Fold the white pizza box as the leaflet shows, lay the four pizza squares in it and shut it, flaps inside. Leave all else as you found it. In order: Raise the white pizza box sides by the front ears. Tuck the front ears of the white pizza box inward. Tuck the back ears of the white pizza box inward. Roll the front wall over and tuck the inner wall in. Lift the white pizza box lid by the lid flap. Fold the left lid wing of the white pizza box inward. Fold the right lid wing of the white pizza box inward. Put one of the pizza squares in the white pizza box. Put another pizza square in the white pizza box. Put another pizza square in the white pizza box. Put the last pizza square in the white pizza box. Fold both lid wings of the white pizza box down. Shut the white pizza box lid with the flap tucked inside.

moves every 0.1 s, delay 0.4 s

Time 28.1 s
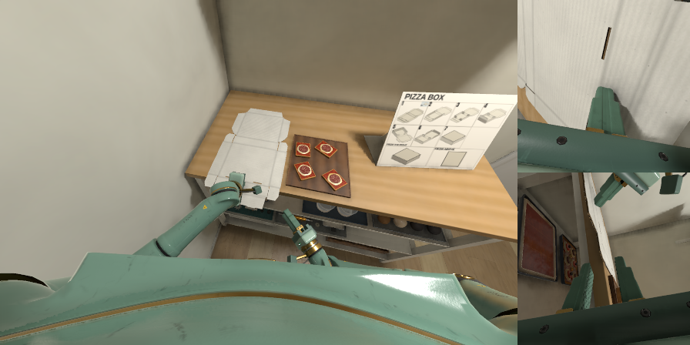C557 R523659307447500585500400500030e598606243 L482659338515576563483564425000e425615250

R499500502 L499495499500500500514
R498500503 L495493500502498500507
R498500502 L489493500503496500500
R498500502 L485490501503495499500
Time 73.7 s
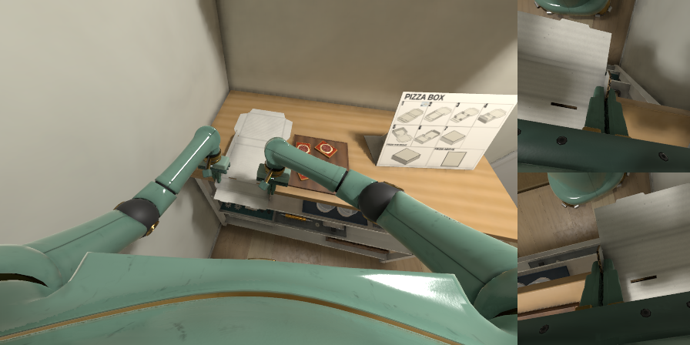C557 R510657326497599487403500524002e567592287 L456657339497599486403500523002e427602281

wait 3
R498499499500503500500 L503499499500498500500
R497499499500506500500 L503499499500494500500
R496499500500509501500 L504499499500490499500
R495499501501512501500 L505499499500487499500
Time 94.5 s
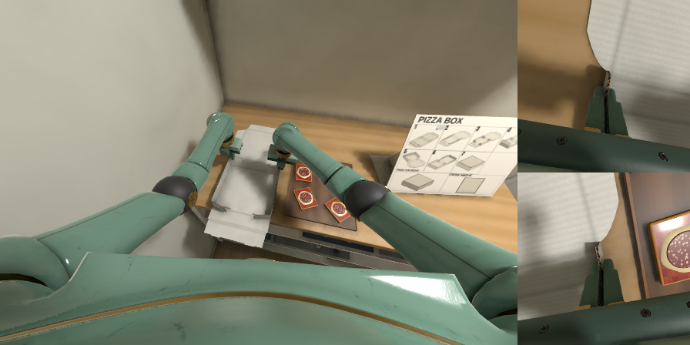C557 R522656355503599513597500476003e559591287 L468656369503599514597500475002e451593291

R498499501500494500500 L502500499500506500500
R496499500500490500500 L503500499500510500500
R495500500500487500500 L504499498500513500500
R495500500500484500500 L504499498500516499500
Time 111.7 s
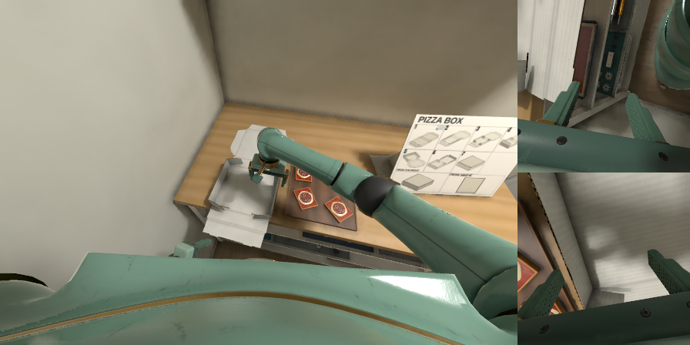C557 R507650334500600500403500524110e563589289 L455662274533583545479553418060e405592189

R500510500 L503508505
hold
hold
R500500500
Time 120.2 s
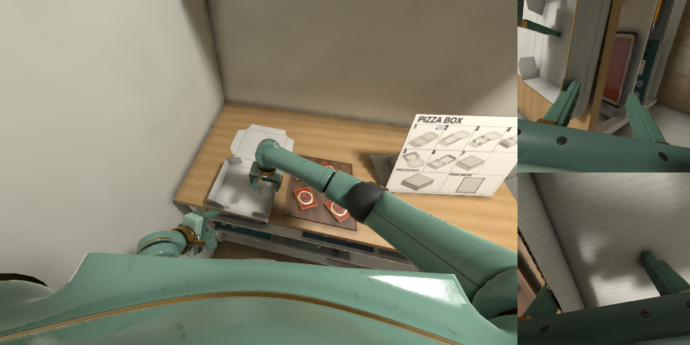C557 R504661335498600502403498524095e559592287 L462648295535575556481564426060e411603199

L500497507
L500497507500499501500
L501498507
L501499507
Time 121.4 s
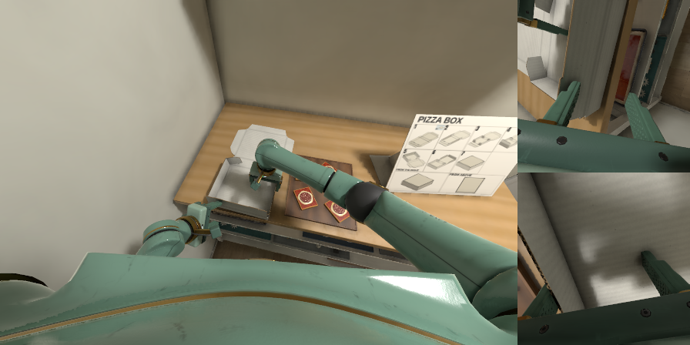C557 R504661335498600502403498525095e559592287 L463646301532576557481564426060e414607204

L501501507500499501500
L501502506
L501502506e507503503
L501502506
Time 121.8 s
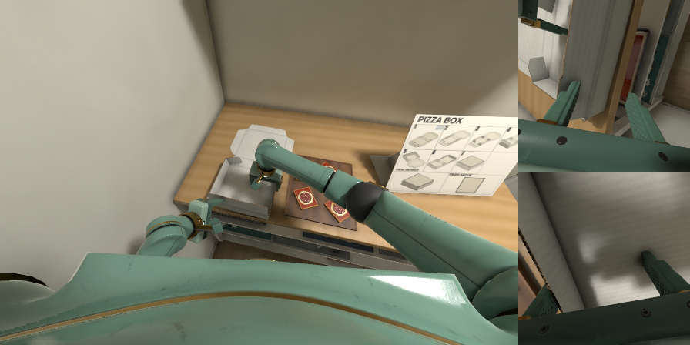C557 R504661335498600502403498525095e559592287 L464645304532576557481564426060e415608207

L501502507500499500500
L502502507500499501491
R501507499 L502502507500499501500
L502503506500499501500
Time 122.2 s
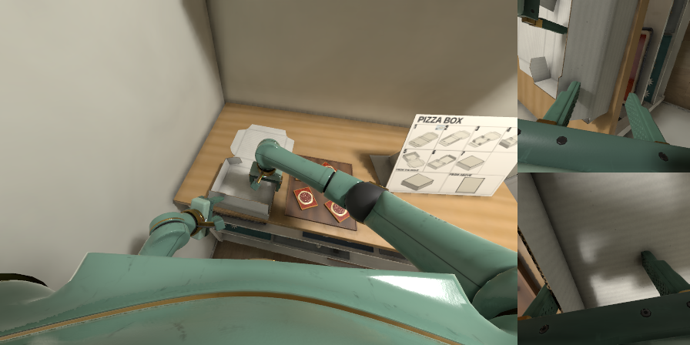C557 R504661335498600502403498525095e559592287 L465646306531576558481564426060e417610209

L502504507
R501506498 L502504508500499501500
L502503508
L502503508501499501500
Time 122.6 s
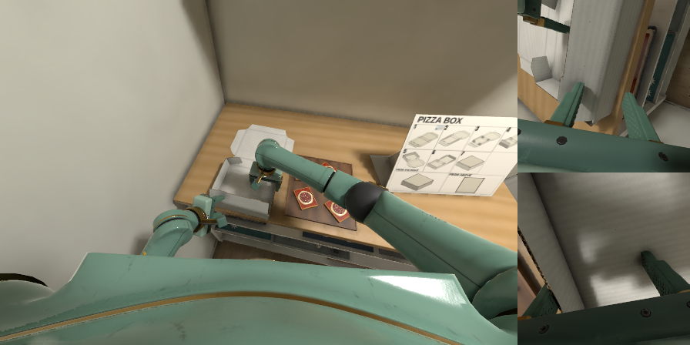C557 R504661335498600502403498525095e559592288 L465646308529576559481565426051e419611210

L502503508501499500493
L502503508499500501500
R501507498 L502505507496500502500
L502505507495500502500
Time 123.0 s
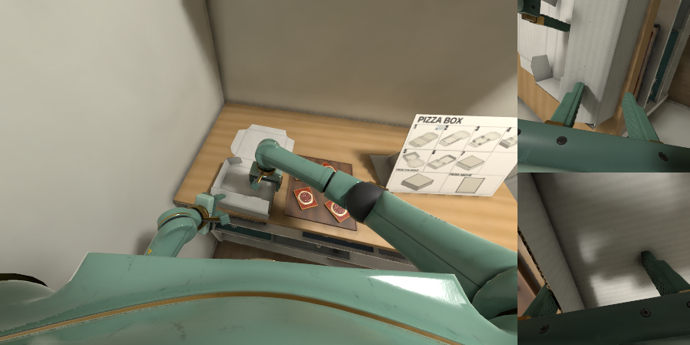C557 R504661335498600502403498525095e559592287 L466647310527576559481565426050e421612212

L502504507494499502500
L502504508494499502500
L502504507495500501500
hold
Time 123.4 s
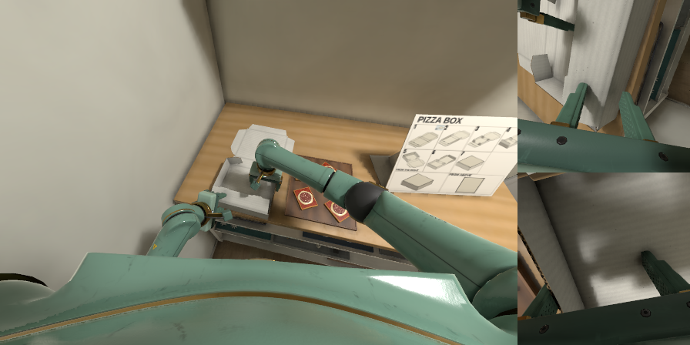C557 R504661335498600502403498525095e559592288 L466648313525577558481563425043e423613214

hold
hold
L501502502499500501503
L501504502495500502503
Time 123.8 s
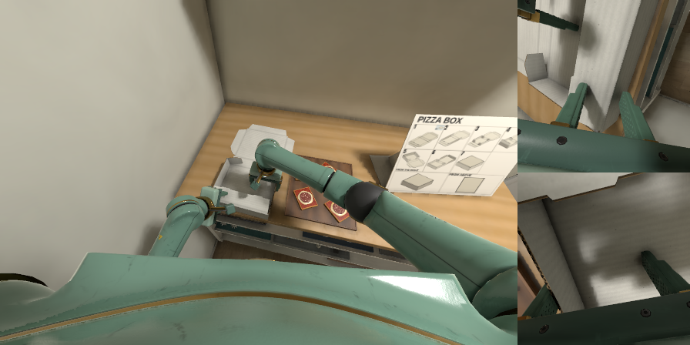C557 R504661335498600502403498525095e559592287 L467649314523581553480558421043e427615219

L501506502491500503494
L501507502489499503500
L500507501488499504495
L500508501485500505500
R502506498 L500510500483500506493
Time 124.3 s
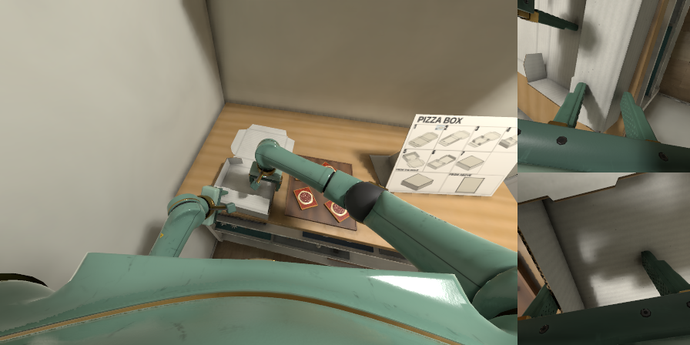C557 R504661335498600502403498525095e559592288 L467649315522583552479556420046e428615220

L500510500483499506500
L500510500484499506492
R501507498 L500510499486499506500e513499523
L500499502505500498500e490500493
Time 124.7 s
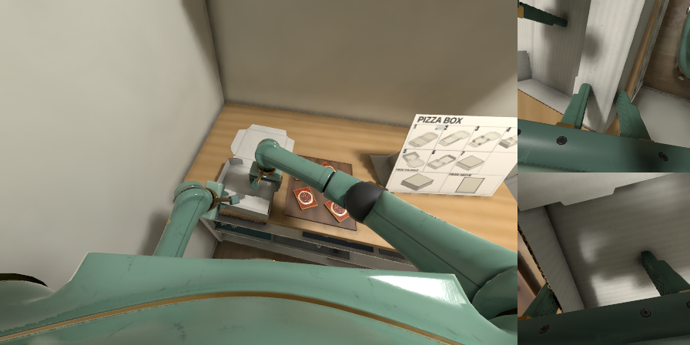C557 R504661335498600502403498525095e559592287 L467651315516591538477541412036e435617228

hold
L500498502506500497497
hold
L501501502500500500500
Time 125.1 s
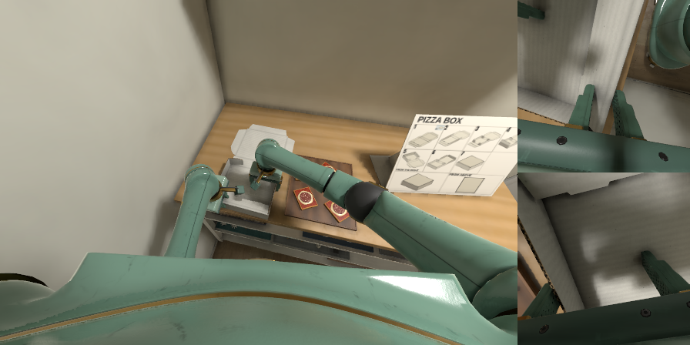C557 R504661335498600502403498525095e558592288 L467653314508598516476518405025e445617238

hold
L501502501499500500500
L501503499496499501500e503500506
L501504499493499503500e504500510
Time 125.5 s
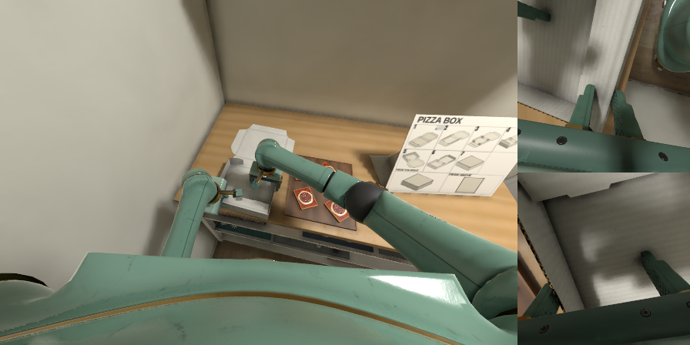C557 R504661335498600502403498525094e559592287 L467652314511596525476527407025e442617233

L501506499492500503500
L501507499493500503500e503500512
L501509499493500502500e500500512
L500510499492499502500e500500512
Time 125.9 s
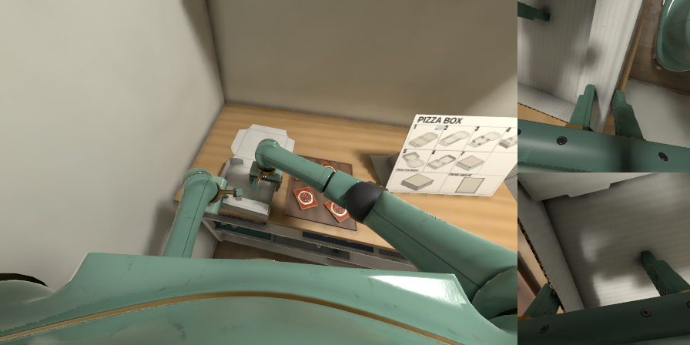C557 R504661335498600502403498525094e559592287 L467652314510597523476525406024e443617234

L500510499492499503500
L500509499493500503500e501499512
R502506498 L500508499494500503500
L500506499495500502500e498499508
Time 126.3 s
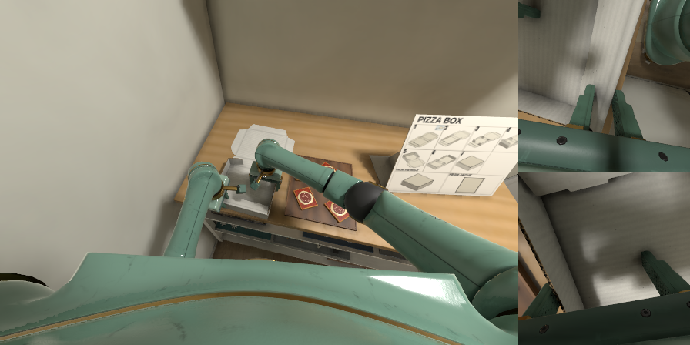C557 R504661335498600502403498525094e559592287 L467653314506599514475515404024e445617239

hold
hold
hold
L499504498
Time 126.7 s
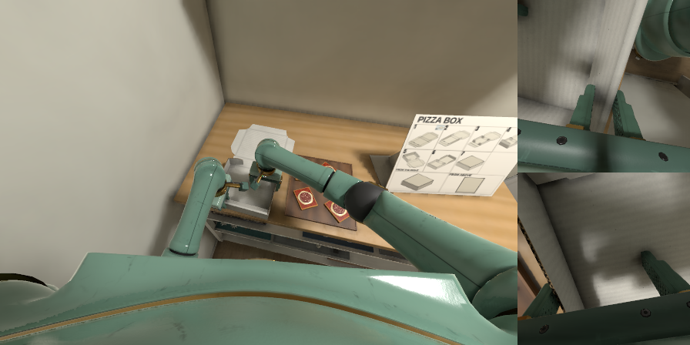C557 R504661335498600502403498525094e559592287 L467655314502600505475505403024e446617244

L498504497499499500494
hold
L499503498499500500497
L499503499
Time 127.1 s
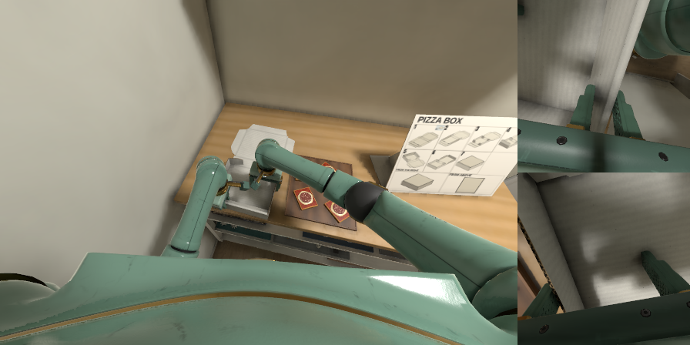C557 R504661335498600502403498525095e559592287 L467655314501600503475503403023e446617245

L499503499499500500497
L499503498
L499503497499500500490
L498503497500500500494
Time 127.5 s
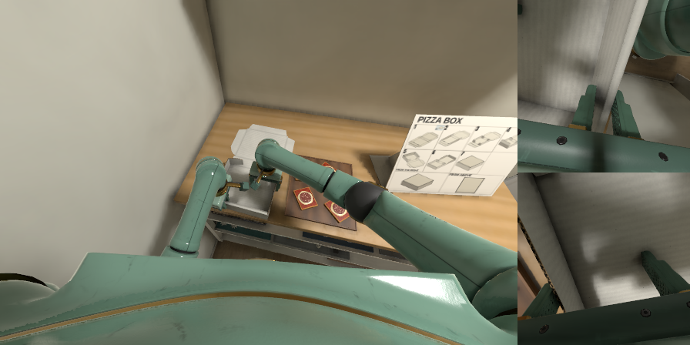C557 R504661335498600502403498525095e559592287 L467655314501600503475503403021e445617245

hold
L499503498
L499503497498499501500
L498503497498499501490
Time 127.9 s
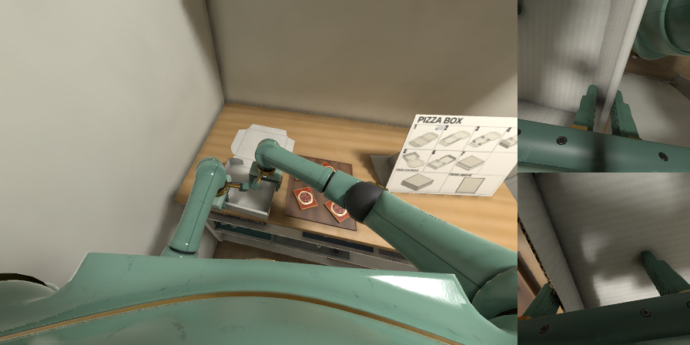C557 R504661335498600501403498525095e559592287 L467655313501600503475503403018e445617244

hold
L498503497
hold
hold
L498503496
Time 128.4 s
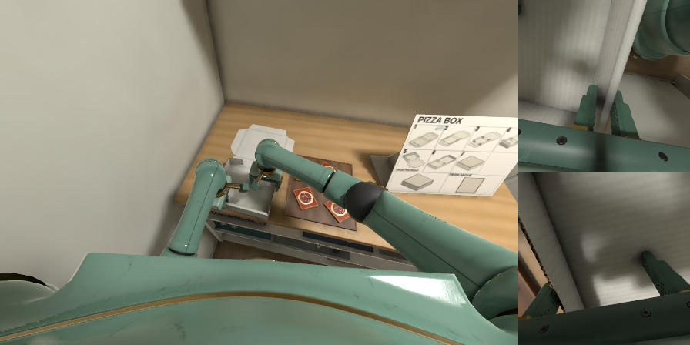C557 R504661335498600501403498524095e559592287 L467655313501600504475504403018e445617244

hold
R502506498
hold
hold
hold
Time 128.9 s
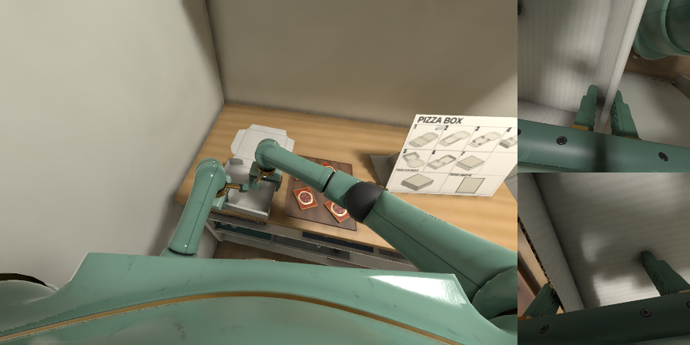C557 R504661335498600501403498524095e559592287 L467655313501600504475504403018e445617243

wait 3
L498503498498500500509
L499502499498500500514
L499501500
L500500501499499500492
L500499501
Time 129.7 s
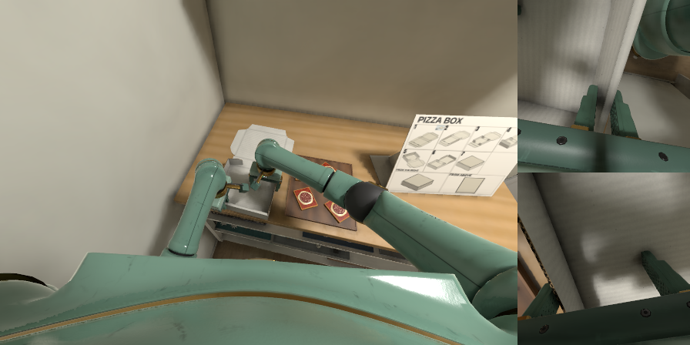C557 R504661335498600501403498524095e559592287 L467655313501600504475504403017e444617243

L500498500
hold
L500499500
hold
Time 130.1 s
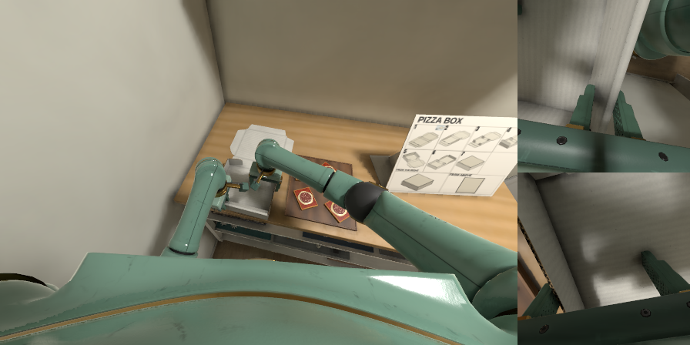C557 R504661335498600501403497524095e559592287 L467655313501600503475503403024e445617244

hold
L500499500
L500499501499500500493
L500499501
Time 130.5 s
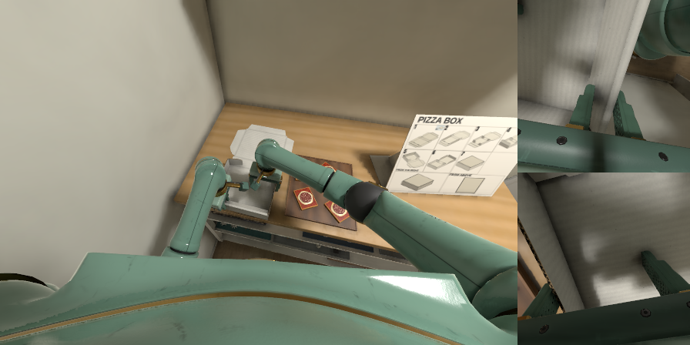C557 R504661335498600501403498524095e559592287 L467655313501600503475503403024e446617244

L501499501
L501498501
L500500501500500500500
hold
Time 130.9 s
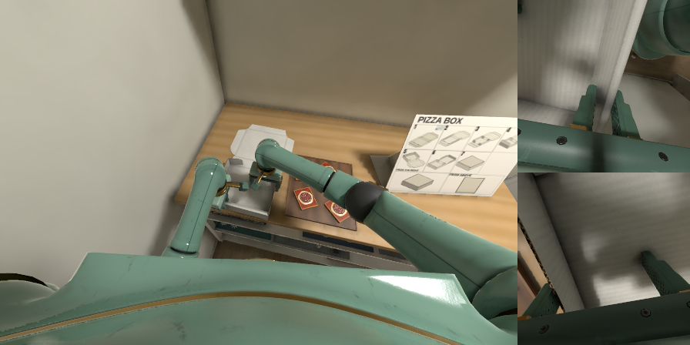C557 R504661335498600502403498524095e559592287 L467655313501600502475502403020e446617244

L500500501500500500504
hold
L500501500500500500497
L500501499500500500494
L500501500499500500490
R502507498 L500501499
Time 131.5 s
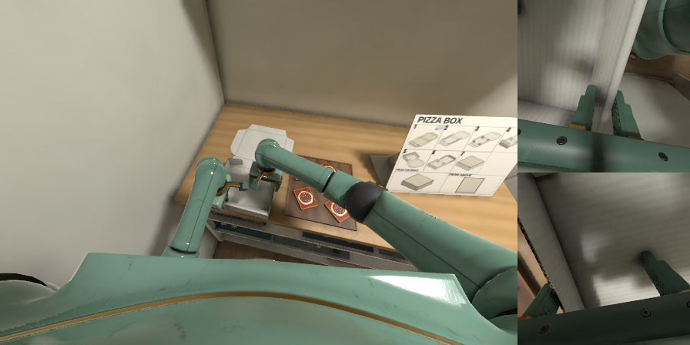C557 R504661335498600501403498524095e559592287 L467655313501600502475502403024e446617245

R502507498
hold
L500501500500499500491
R502506498 L500501500500499500491
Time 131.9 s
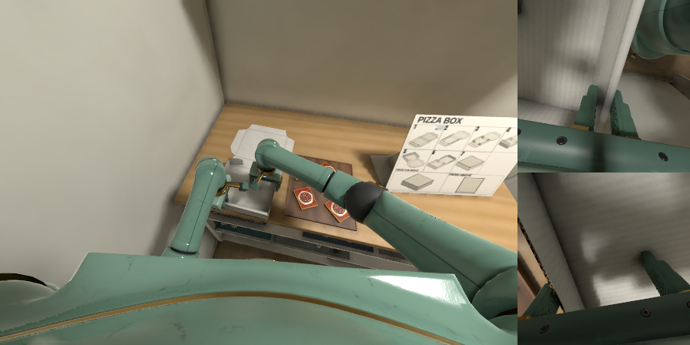C557 R504661335498600502403498524095e559592287 L467655313501600502475502403017e446617244

L500501500499499500492
hold
L500501499
hold
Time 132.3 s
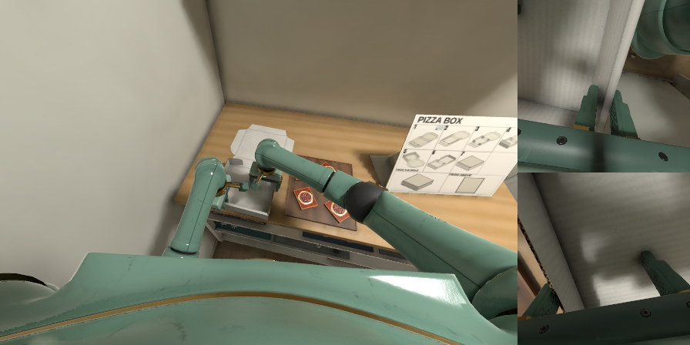C557 R504661335498600502403498524095e559592287 L466654313501600503475503403016e446617244

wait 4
L500501499499500500515
L500501501
L500501502499499500492
L500502502
L500503501
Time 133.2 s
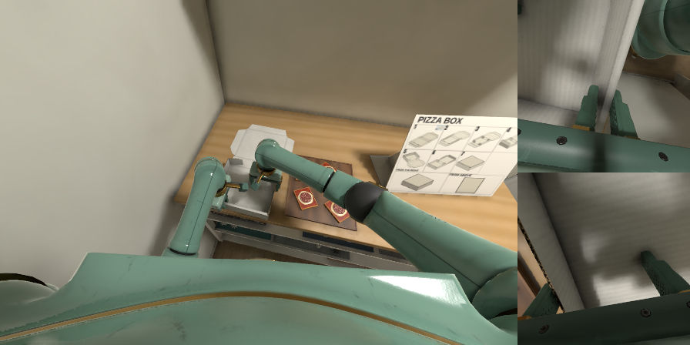C557 R504661335498600501403498524095e559592287 L466654313501600503475503403016e446617244

L500505502
L500506502499500500506
R502507498 L501507503
L501507503500500500503
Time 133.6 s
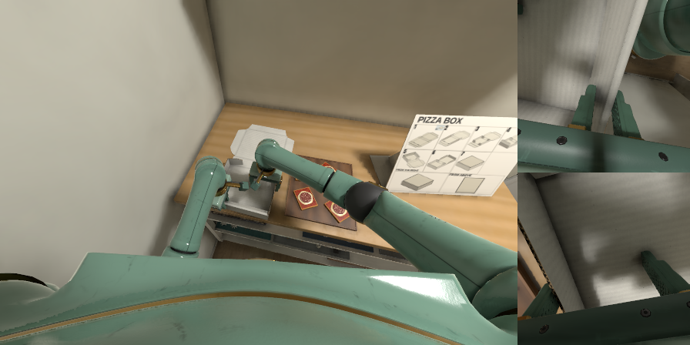C557 R504661335498600502403498524095e559592287 L467655313501600502475503403021e446617244

L500507502
L500506501
R502506498 L500507501
L500507501
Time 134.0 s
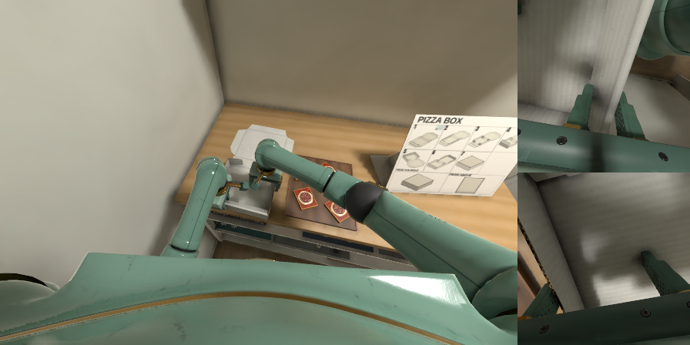C557 R504661335498600502403498524095e559592287 L467657314501600502475502403031e445617245

L499506501
L500506501
R502507498
L500503501
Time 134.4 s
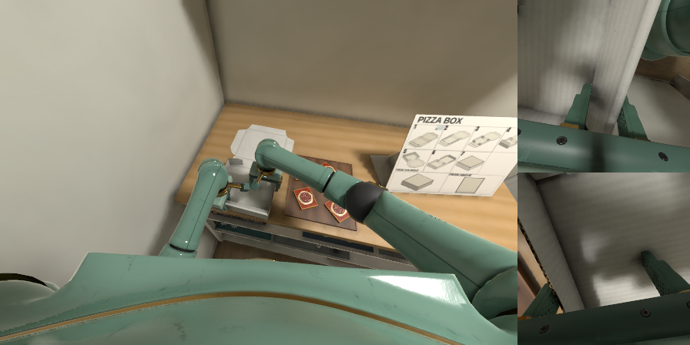C557 R504661335498600502403498524095e559592287 L467659314501600502475502403031e444617246

hold
hold
hold
L499500500
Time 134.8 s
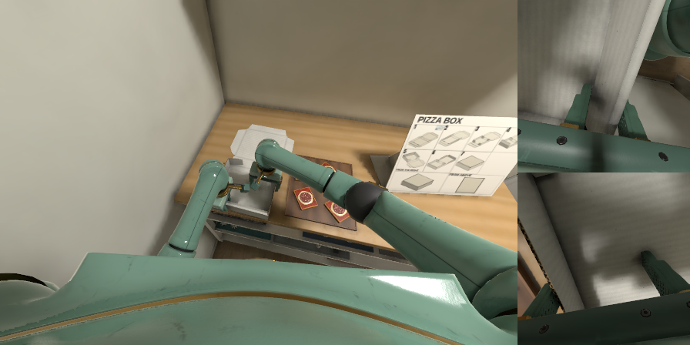C557 R504661335498600502403498524095e559592287 L467660314501600502475502403031e443617246

L499500499500500500493
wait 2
R502506498 L499499500
L500500500
hold
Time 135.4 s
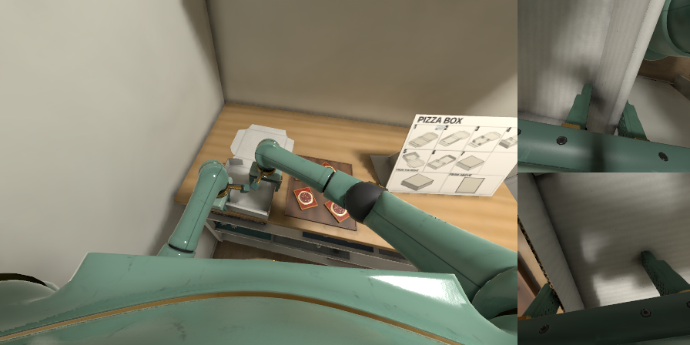C557 R504661335498600502403498524095e559592287 L467661314501600502475502403027e442617245

L500500500500500500503
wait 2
L500500500499500500497
L500500500499500500496
L499500500500500500500
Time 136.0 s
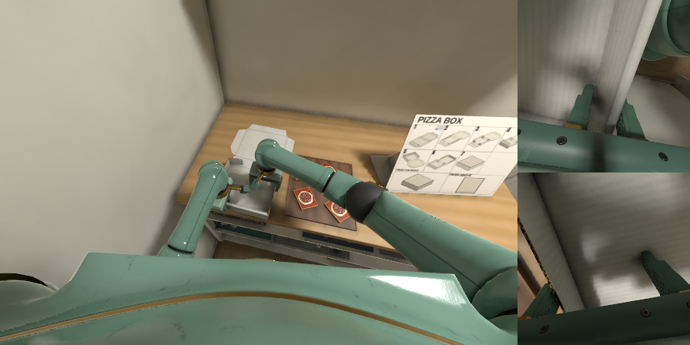C557 R504661335498600502403498524095e559592287 L467660314501600502474503403030e442617245

L499499500
L499499499
hold
hold
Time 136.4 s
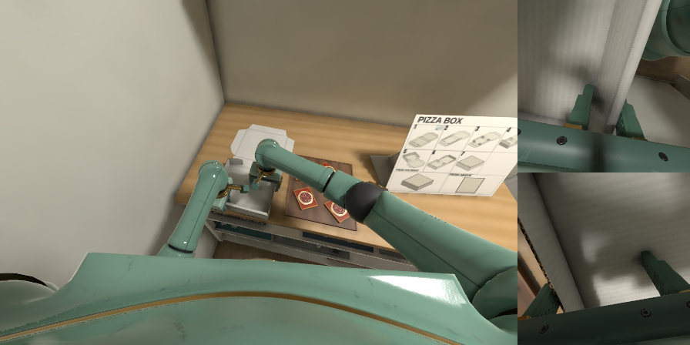C557 R504661335498600502403498524095e559592287 L467660314502600502474502403027e442617246

L499499499500500500493
hold
hold
hold
L499499499
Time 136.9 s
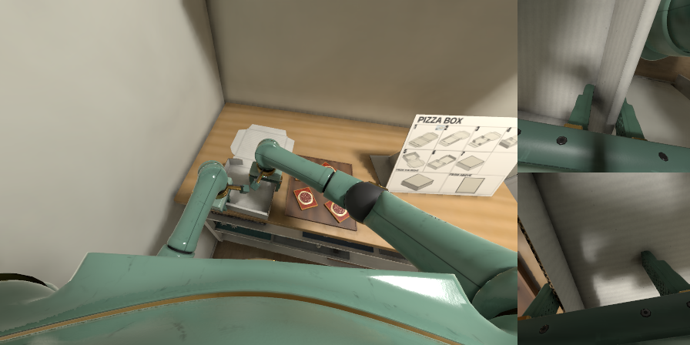C557 R504661335498600501403498524095e559592287 L467660314502600502474503403026e442617245

L499499499499499500490
L500499499
L500499500499500501497
L500499499
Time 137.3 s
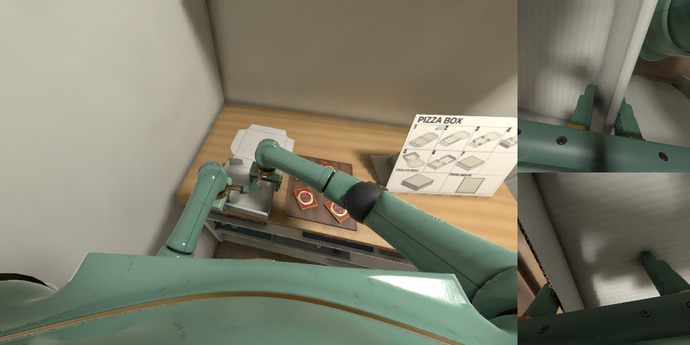C557 R504661335498600501403498524095e559592287 L467660314502600503474503403023e442617245

R502507498
L500499499499499500500
R502506498 L500499499499499500493
hold
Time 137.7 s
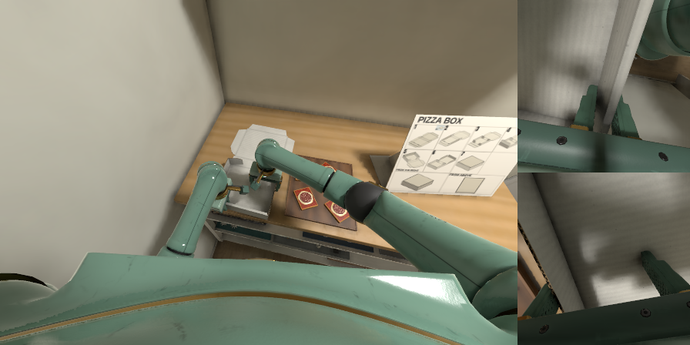C557 R504661335498600502403498524095e559592287 L467660313501600503474503404018e442617244

L500499499500500500493
hold
hold
L500499499
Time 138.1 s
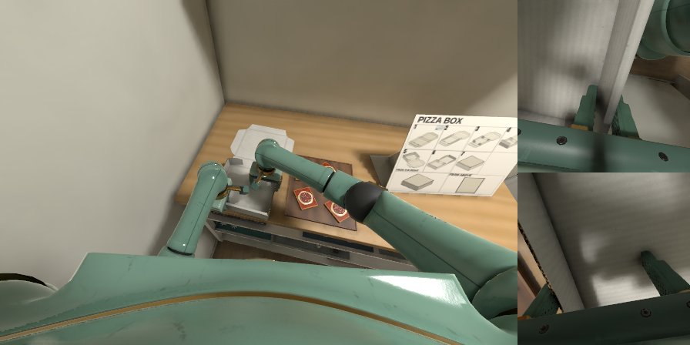C557 R504661335498600501403498524095e559592287 L467660313501600502475503403017e442617244

L500499498499500500490
hold
L500500500
L500500500
